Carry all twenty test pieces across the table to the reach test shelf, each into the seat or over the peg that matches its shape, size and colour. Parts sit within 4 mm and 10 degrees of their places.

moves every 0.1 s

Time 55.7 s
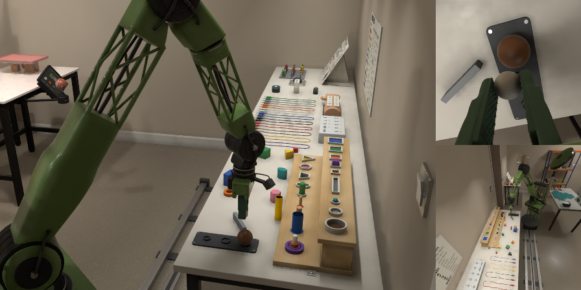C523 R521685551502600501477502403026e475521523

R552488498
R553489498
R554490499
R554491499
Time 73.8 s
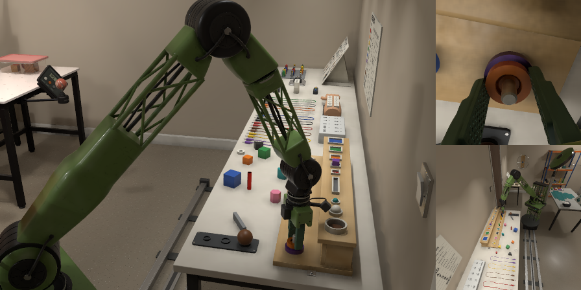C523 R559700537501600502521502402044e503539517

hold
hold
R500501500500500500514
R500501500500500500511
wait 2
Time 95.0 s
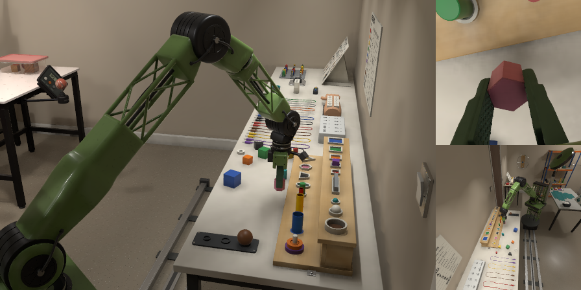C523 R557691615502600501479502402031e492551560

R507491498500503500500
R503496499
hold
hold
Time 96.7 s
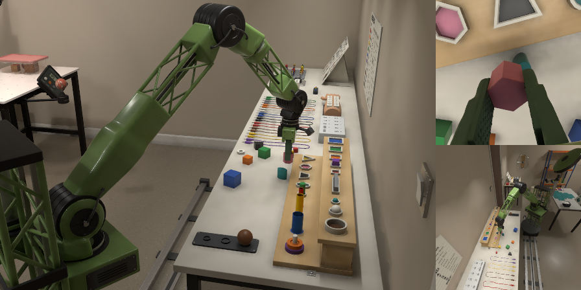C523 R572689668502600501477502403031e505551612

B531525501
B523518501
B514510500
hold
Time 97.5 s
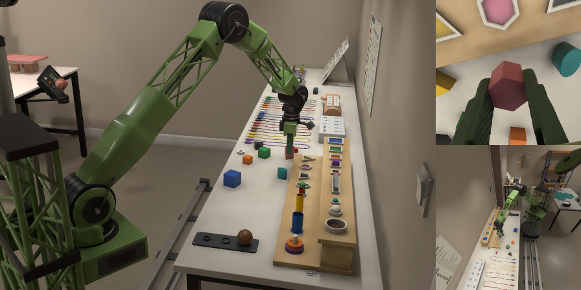C523 R575689682502600501477502403031e508551626

hold
R506501498
R513503496
R522507493
R528509491
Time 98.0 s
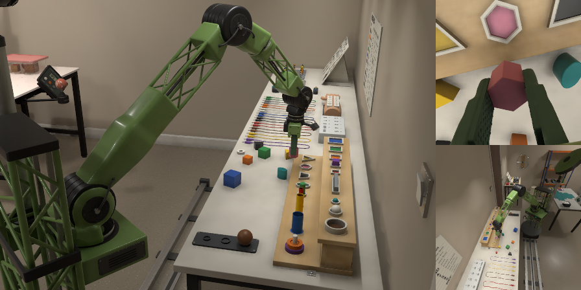C523 R580690680502600501477502403031e511553625

R529510490
R525509491
R516507495
R508506497
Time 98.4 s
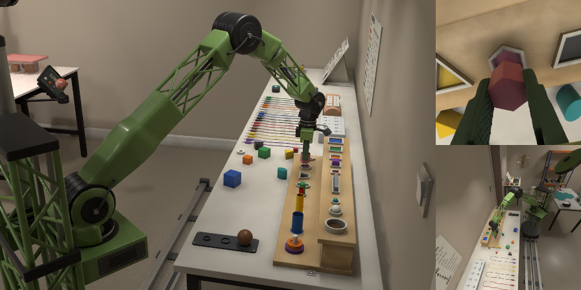C523 R591694677501600501477502403031e519559623

R503502499
hold
hold
R500500500
R500501500
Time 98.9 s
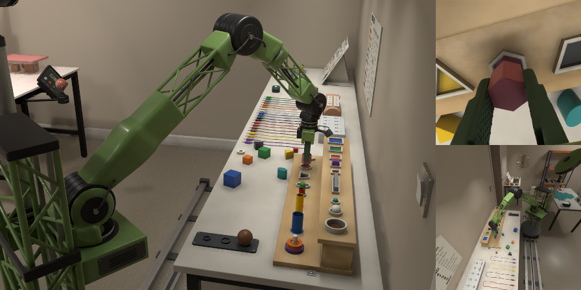C523 R591695676502600501477502403031e519560623

R500506500
R499510500
R499512500
R499511500
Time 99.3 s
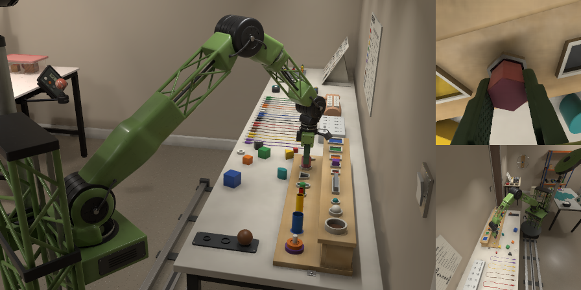C523 R591698676502600501477502403031e520561624

R500508500
R500505500
hold
hold
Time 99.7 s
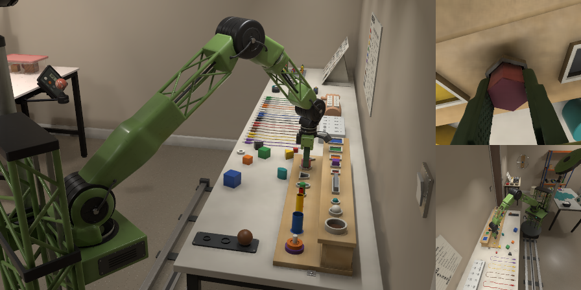C523 R591701676502600502477502403031e521563625

R500501500500500500515
R500501500500500500510
hold
hold
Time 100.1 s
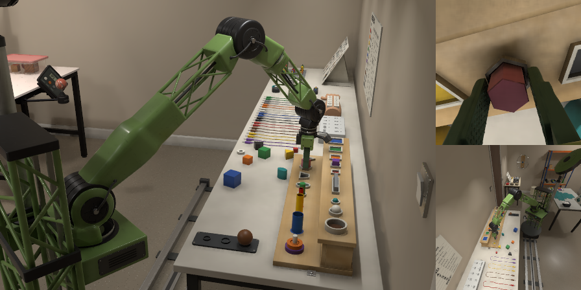C523 R591701676502600502477502403041e521563625

hold
hold
R500493500
R499485501
R496477504500501500500
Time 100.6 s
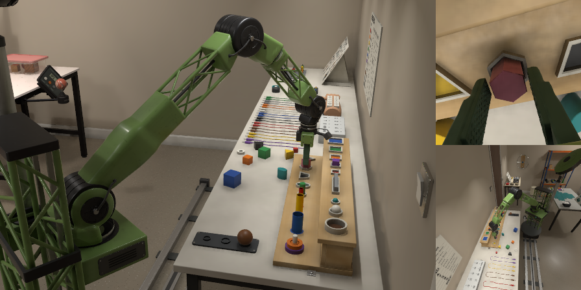C523 R591696677502600502477502403041e520561624

R492475509500502500506
R482478518500506500500
R472485528500510500508
R466494534500512500500
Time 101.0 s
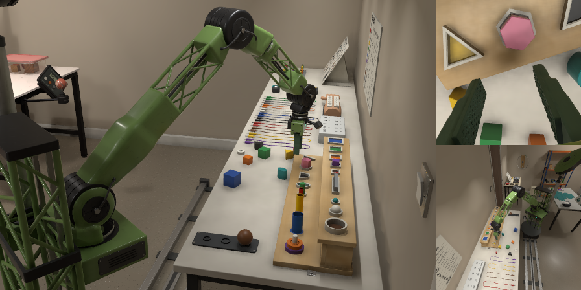C523 R581688686502600501466502406053e512555627

R466499534500513500500
R465502534500514501500
R465503535500514501500
R465504535500513500500
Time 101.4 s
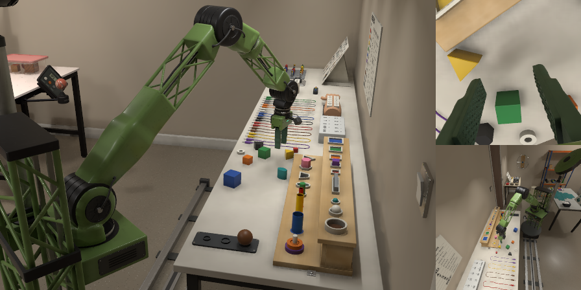C523 R566689702502600501447502415054e503555636

R466504534500512500504
R470506530500510500500
R476507524500507500500
R485508515501504500497
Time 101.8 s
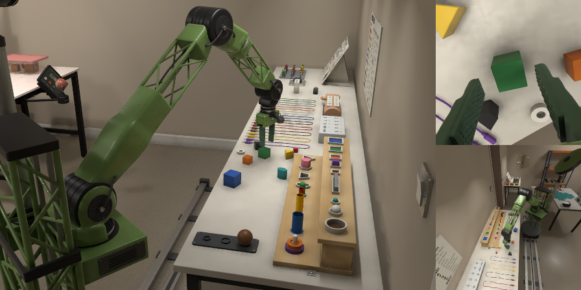C523 R554692714502600500436502423058e496556645

R492508507
R497505502
hold
hold
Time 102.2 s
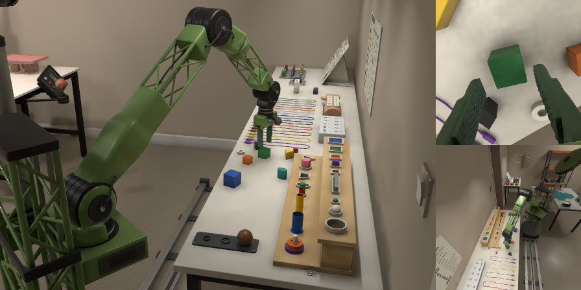C523 R553693715502600501436502423055e495557646

hold
hold
R500508500
R501517500500499500500
R501523501
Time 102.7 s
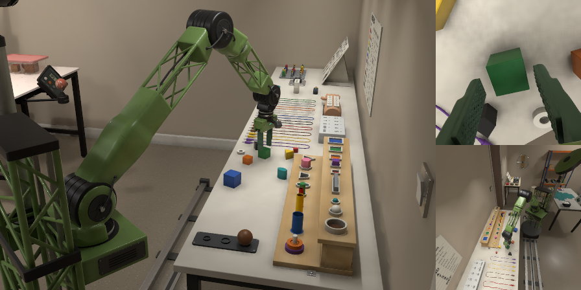C523 R553699715502600501436502423055e497559648

R500522500
R499517500
R500510500
R500503500
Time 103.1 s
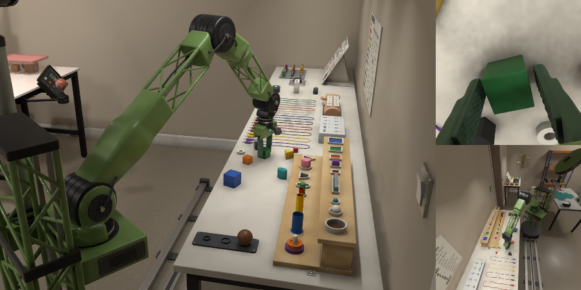C523 R553705715502600501436502423055e498563650

hold
R500500500500500500476
hold
hold
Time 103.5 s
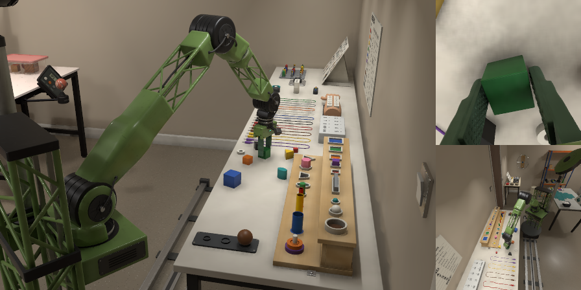C523 R553705715502600501436502423040e499564650

hold
hold
hold
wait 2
R500492500
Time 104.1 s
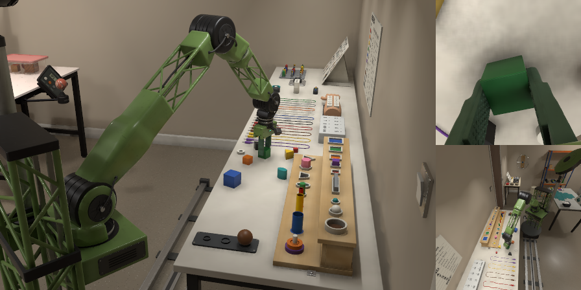C523 R553705715502600501436502423039e499564650

R502483499
R509472493500498500500
R518467487499496500500
R528466480500495500500
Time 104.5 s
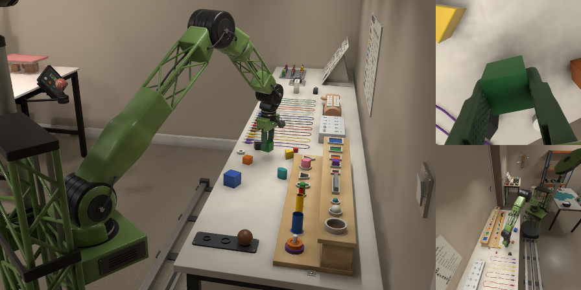C523 R557694712502600501439502421039e498558645

R535471475500493500500
R538477472500491501500
R539480473500491500500
R540482472500491500500
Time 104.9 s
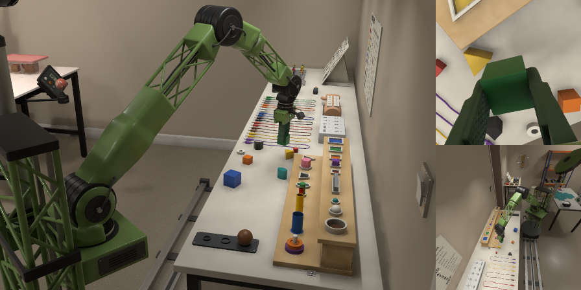C523 R573683700502600501449502414039e505554635

R540484472500491500500
R541485472499491500500
R541485472499491499500
R541485472500491499500
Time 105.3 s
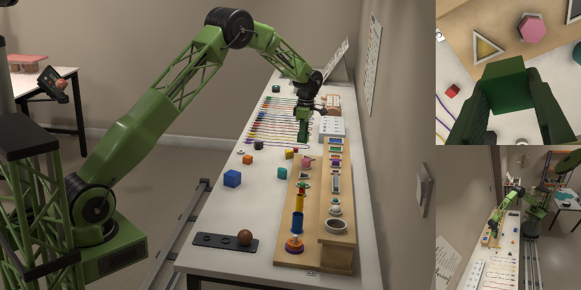C523 R591676688502600501462501408039e513555626

R541485472500491500500
R542486471500492500500
R541489471500492500500
R535494474500494500500
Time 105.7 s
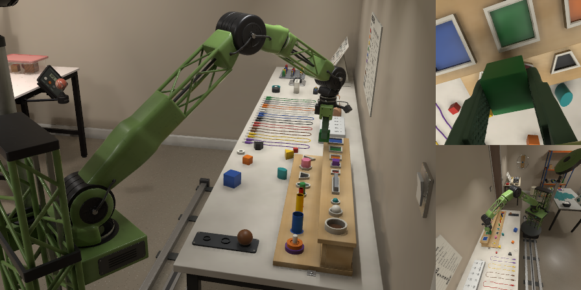C523 R609669675501600501474502403039e522559617

R528501480500497499500
R517506488
R506509495
R501507499
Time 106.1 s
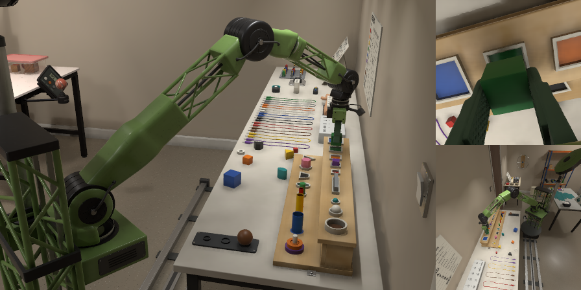C523 R617671669502600502477502403039e527562614

hold
hold
R500505500
R500510500
